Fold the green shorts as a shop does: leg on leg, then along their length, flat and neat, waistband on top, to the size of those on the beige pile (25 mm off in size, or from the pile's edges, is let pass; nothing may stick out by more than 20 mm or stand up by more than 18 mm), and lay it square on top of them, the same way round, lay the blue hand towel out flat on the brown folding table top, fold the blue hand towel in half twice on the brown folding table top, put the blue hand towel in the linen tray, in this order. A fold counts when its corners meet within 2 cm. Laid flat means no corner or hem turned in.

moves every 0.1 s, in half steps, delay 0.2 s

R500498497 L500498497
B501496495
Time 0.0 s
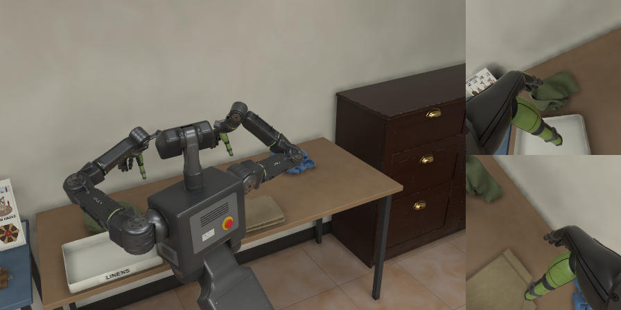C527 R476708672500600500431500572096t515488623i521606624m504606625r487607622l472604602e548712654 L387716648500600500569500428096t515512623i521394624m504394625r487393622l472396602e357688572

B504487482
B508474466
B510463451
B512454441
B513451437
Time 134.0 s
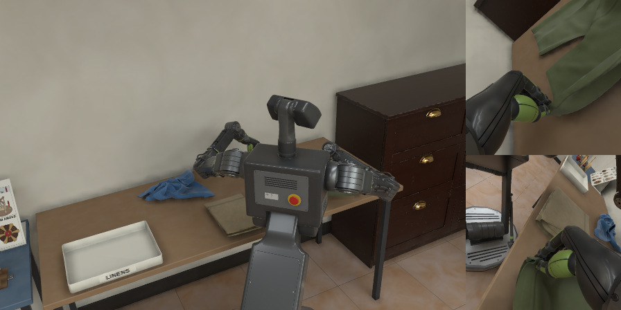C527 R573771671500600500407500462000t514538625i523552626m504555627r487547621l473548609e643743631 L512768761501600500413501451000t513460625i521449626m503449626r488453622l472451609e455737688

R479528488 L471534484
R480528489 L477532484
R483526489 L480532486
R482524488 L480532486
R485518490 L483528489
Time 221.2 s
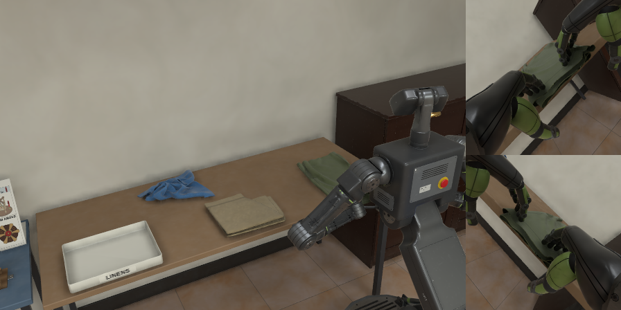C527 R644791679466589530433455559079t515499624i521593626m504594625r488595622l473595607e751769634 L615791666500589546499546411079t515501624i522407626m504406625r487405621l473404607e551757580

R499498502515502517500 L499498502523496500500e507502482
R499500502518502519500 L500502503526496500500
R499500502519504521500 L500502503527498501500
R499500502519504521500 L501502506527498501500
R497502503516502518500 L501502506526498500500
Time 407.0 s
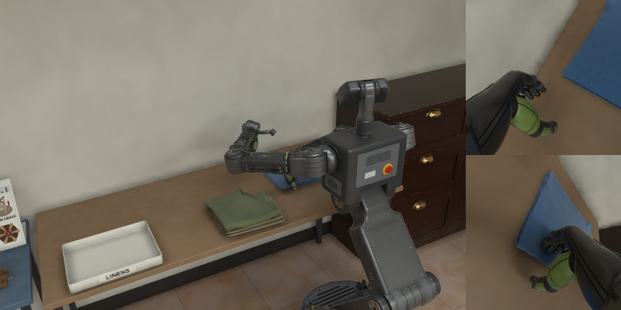C527 R558786718527596498479508597060t515510624i521584626m504585626r487585622l473587609e621726723 L511753743490600500496500400060t515491625i521416625m504416626r488416621l472413609e493709646

Ri500496500 L510488490 B450488501
B444487501
Ri500496499 B444487501
Ri500496499 B447488501
R500502503 B456490500
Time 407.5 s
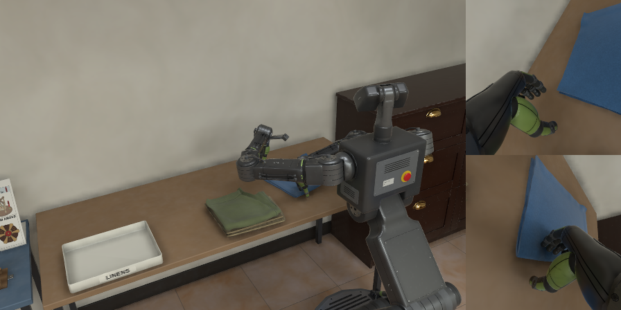C527 R572785699526596498479508597061t515510624i521586626m504585626r487585622l473587609e635726705 L526752724490599501497500400060t515491625i521416625m504416626r488416621l472413609e507709627

B468492500
B482495500
hold
Ri500499501
Ri500500501
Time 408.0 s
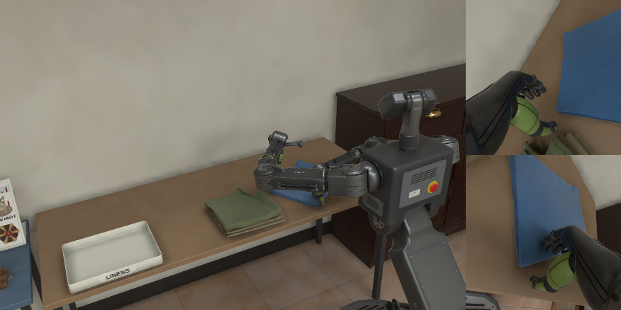C527 R586785681527596498479508597059t515510624i521583625m504585626r487585622l473587609e649726688 L539752706490599501497501400060t515491625i521416625m504416626r488416621l472413609e521709610

Ri500502501
Ri501505500
Ri501505500
Ri501504500
Ri501504500
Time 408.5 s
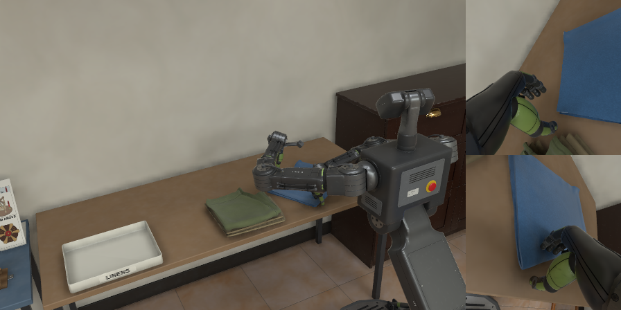C527 R585786682527596498479508597059t515509624i521581625m504585626r487585622l473587609e648726688 L539753707490600500497500400060t515491625i521416625m504416626r488416621l472413609e521709610

hold
hold
R503498500
R507498498500498500500 L504500498
R515498497500496500500 L510504498499500502500
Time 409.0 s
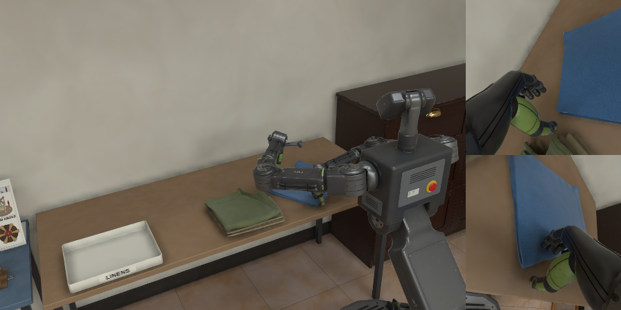C527 R585786682527596498479508597060t515509624i521584625m504585626r487585622l473587609e649726688 L539753707490600500497500400060t515491625i521416625m504416626r488416621l472413609e521709610

R526500500500494500500i500502500 L517512495499502504500
R537500502500492500500 L523518493498502506500
R546498501500490500500i499500501e539510522 L528524491498502506500
R547500502498488499500 L530528488498504506500
R549500503498488499500i499498500 L531532487498504506500
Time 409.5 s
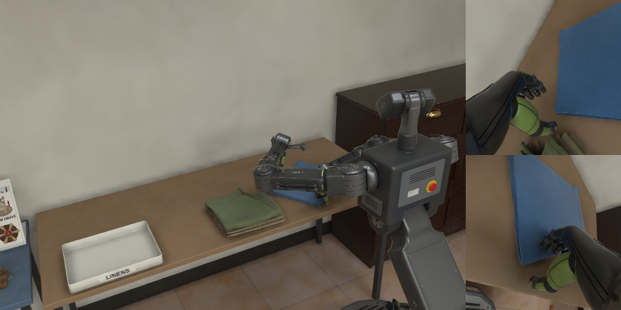C527 R591785682527596500473508596061t515509624i522587625m504585626r487585622l473587609e653726691 L542756706487599499496499400060t515491625i521416625m504416626r488416621l472413609e521710611

R549500506498488499500i499497500 L530532486497504507500
R548500508498488499500 L530530486497504507500
R548498511500488500500i500498500 L531532484497502507500
R549498509500488500500i500498500 L531532484497502507500
R551500510498488499500 L530530486498504506500
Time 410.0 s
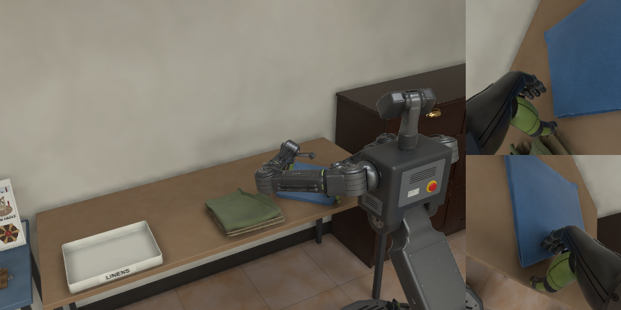C527 R603785683527596502462509592060t515510624i521585626m504585626r487585622l472587609e665726697 L549766703481598497492496400060t515491625i521416625m504416626r488416621l472413609e522714612

R547502512498488499500 L530528488498504506500
R543502514500490500500e546486517 L527526489497502507500
R538500513500492500500 L522522489496502505500
R531498512498494499500 L518518491497502503500
R519498508498496499500 L513510493
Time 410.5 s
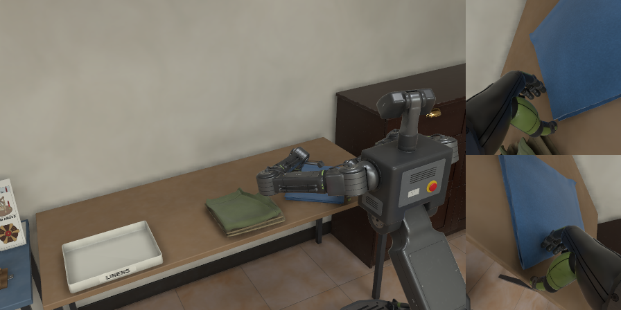C527 R614785687526596505453508588060t515510624i521584626m504585626r487585622l473587609e678724702 L556774699475597495490492401060t515491625i521416625m504416626r488416621l472413609e524718614

L507504495
hold
R503500500500500500500
Ri501500499
hold
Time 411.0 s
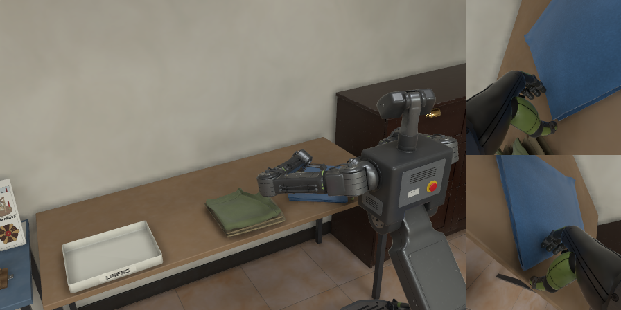C527 R618785688526596505450509586060t515510624i521584626m504585626r487585622l473587609e683723703 L558776698474596494490491401060t515491625i521416625m504416626r488416621l472413609e524719615

hold
Ri500501500 L503504500
L501510498
L501518496e502502501
Ri500501501 L501524496
L501526496
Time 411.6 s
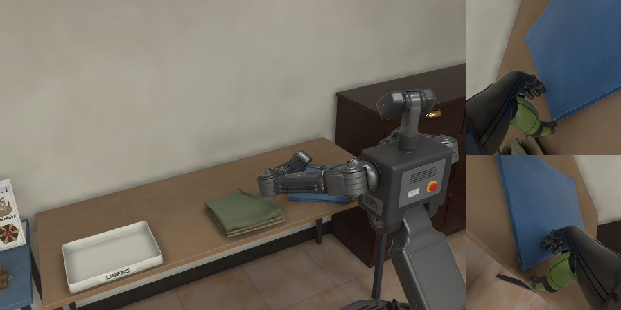C527 R618785689526596505450509586060t515510624i521584625m504585626r487585622l473587609e683723703 L558778698474596494490492401060t515491625i521416625m504416626r488416621l472413609e524720614

L501526496
L500520497
L501514498
Ri500501500 L501506498
L503502497499500502500
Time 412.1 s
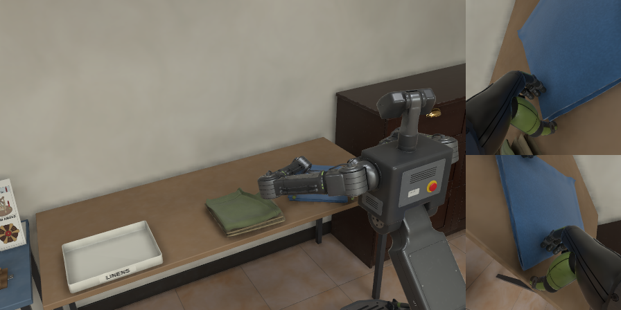C527 R618785688526596506450509586060t515510624i521584626m504585626r487585622l472587609e683723703 L558785697474596494490491401060t515491625i521416625m504416626r488416621l472413609e525722614

hold
hold
R507500498 L503502490500498500500i500499501
R511502496 L507502482500496500500
R518502494500498500500 L513500472497494500500
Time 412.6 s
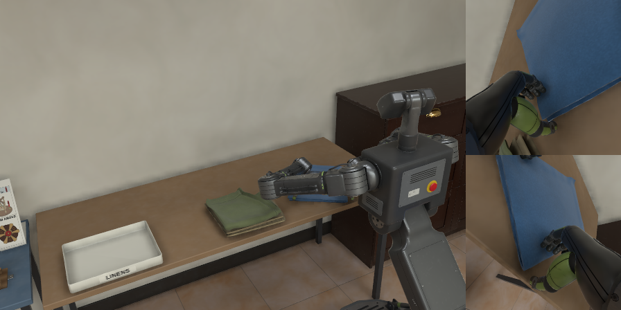C527 R618785688526596506450509586060t515510624i521584626m504585626r487585622l473587609e683723703 L558785697473596495490492401060t515491625i521416625m504416626r488416621l472413609e525723614

R521502494 L519502464497492500500i501503500
R523502493 L522502461497492500500
R526500493498498499500 L522502461497492500500i501504500
R526502493i500498500 L523502459497490500500
R525502495 L526502459497490500500
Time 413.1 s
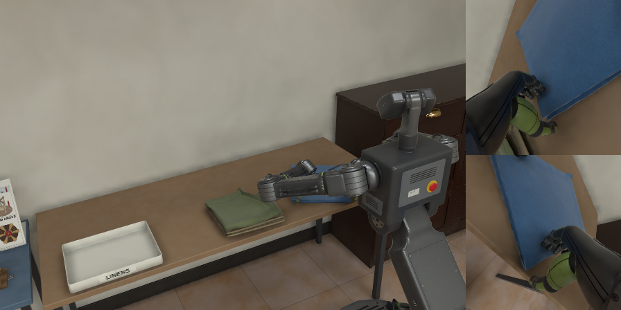C527 R621786687526596506449508586061t515510624i521586625m504585626r487585622l473587609e686723704 L561785690474596494495492400061t515491625i521414626m504416626r488416621l472413609e524724611

R525502492500500500500 L528502459498492499500i500504500e500504497
R526502490500498500500i499497500 L528502459498492499500
R524502489499498502500 L530502460498490499500
R523500490 L531502458498490499500
R525500492499498502500i500498500 L532502461498492499500
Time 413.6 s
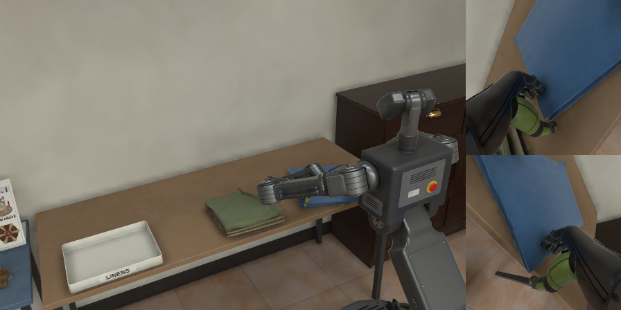C527 R627786686525597507448508585061t515510624i521585625m504585626r487585622l473587609e692723704 L568785680475597492504493400060t515491625i521416625m504416626r488416621l472413609e524726609

R525500492499498502500 L528502466500492497500i501502500
R522500495499500502500e520492501 L526504467500490497500
R519500495500500503500 L524504468501492498500
R518502494505498509500i501499500 L524506468508494496500
R519504492512498517500 L521508468517494495500
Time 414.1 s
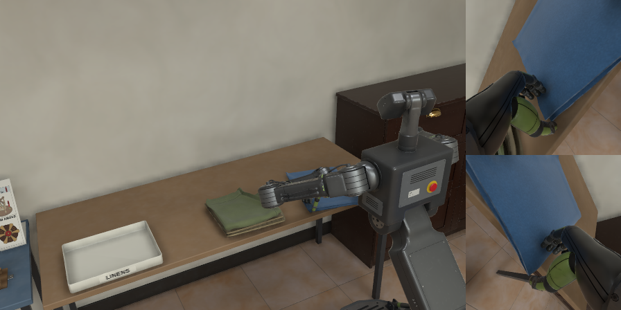C527 R633786684523597506446507584060t515510624i521584625m504585626r487585622l473587609e697723704 L575785671478597491513494401060t515491625i521416625m504416626r488416621l472413609e525730608

R519506492514498521500 L519510467522494495500
R518508491512498523500 L518510468523496493500
R516510493514498524500 L520512472525496492500
R517510495515498523500 L520512475525496495500
R514510499516498521500i499500500 L518510478525498495500e504520470
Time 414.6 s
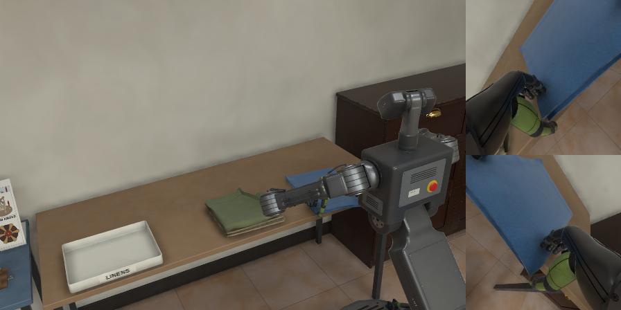C527 R637787683507598516445491583060t515510624i521584625m504585626r487585622l472587609e706726702 L580787664482598507518510402061t515491625i521416625m504415626r488416621l472413609e525735601

R513510497516498521500 L515510481525500497500
R513510497516496521500m501499499 L512510482525500497500
R513510497516496521500e541528474 L514510480525500497500
R511508496515498520500e544534468 L511508483524500499500
R510508498515498517500m500499500e541532469 L510508488523500498500
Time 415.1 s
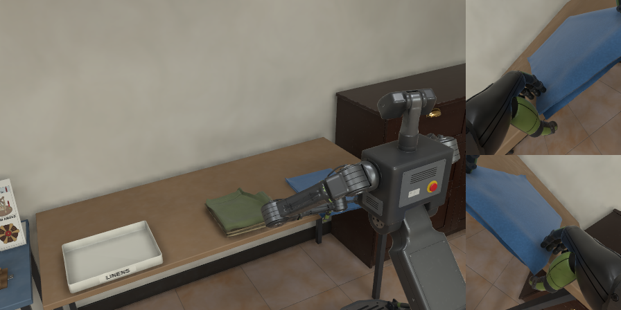C527 R640789682487594531447467578060t515510624i521584625m504585626r487585622l472587609e715732698 L584789660486594531520533408061t515491625i521416625m504415626r488416621l472413609e526741592

R507506501511498514500 L508508491517500498500m500501499
R504504501507498511500e522514482 L503506493511500499500
L501504496507500498500
R500502500502500501500 Li499502500m500501500
R500500500m499499500
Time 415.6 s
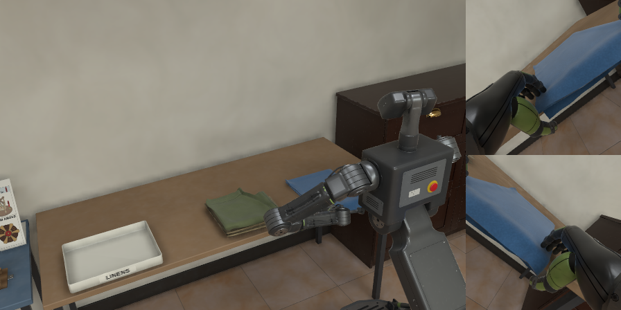C527 R642791682473587541451451572060t515510624i521584625m504584625r487585622l472587609e724738691 L587791658487587547521549416060t515491625i522416625m504415625r488416621l472413609e528745586

Ri501500500
hold
Lm500501501
hold
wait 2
Li500502500
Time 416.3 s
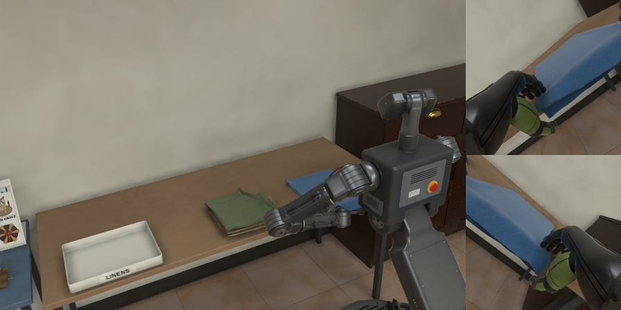C527 R642791682472587541452450572060t515510624i521584625m504584625r487585622l472587609e724739691 L587791658488587549521550416060t515491625i521416625m504416626r488416621l472413609e528745586

Ri500499500
R500500500503500503500 L500502500503500503500m500501500
R500502500508500506500 L500504500510500503500
R501506498515500510500i499500501m501500501e505520484 L500508500517500504500
R501508498520500514500e511530473 L500510500522500505500
R501510498521500515500 L501510498525500507500
R498512499523500516500e503534474 L501510498528500507500
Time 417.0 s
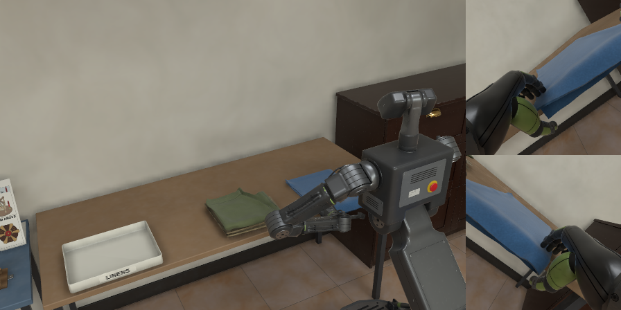C527 R641792682467581548455442567060t515510624i521584626m504584626r487585622l472587609e725741689 L587792658486581557520559421060t515491625i521416625m504416626r488416621l472413609e529746585

R497512500526500519500m500500499e504536470 L500512500531500507500
R500510500527500517500i500499499 L500512500531500507500m500501499
R499510502526500516500e497530475 L502512501531500507500
R496512502525500517500i501499499e498532470 L503512503529500508500
R497512500526500519500 L502510504531500510500
